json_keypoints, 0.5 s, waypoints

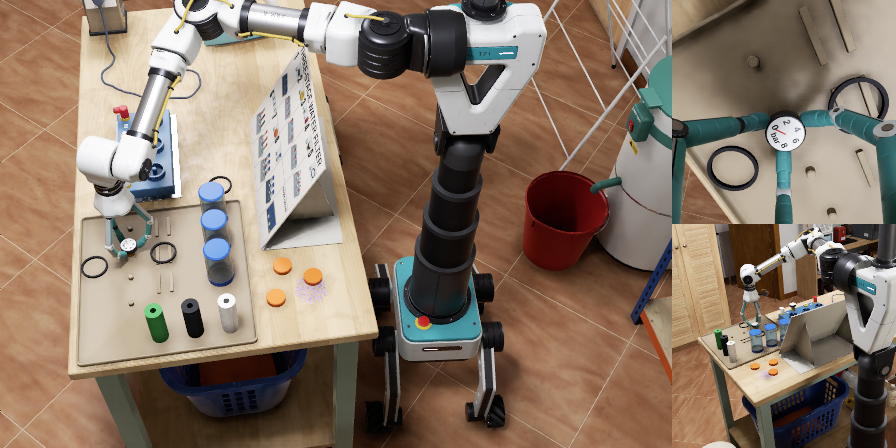R 160 -781 895, 0 0 -100, 76 65 0, 31, tips 0 -21 198, 20 12 199, -19 11 198. Base. Camera 1321 -378 2414, -62 4 -78, 5 100 1
{"arm": {"points": [160.2, -781.3, 1015.2, 141.0, -797.8, 895.1, 180.0, -764.1, 895.3], "thumb": [0.0, -21.4, 197.9], "index": [20.3, 11.8, 198.7], "middle": [-18.8, 10.5, 198.5]}, "base": [0.0, 0.0, 0.000]}

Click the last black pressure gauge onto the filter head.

{"arm": {"points": [156.2, -781.7, 1042.9, 142.7, -793.2, 922.8, 170.3, -769.4, 923.0], "thumb": [0.0, 1.5, 190.2], "index": [-12.4, -6.8, 184.6], "middle": [12.1, -6.4, 185.5]}, "base": [0.0, -0.1, 0.000]}
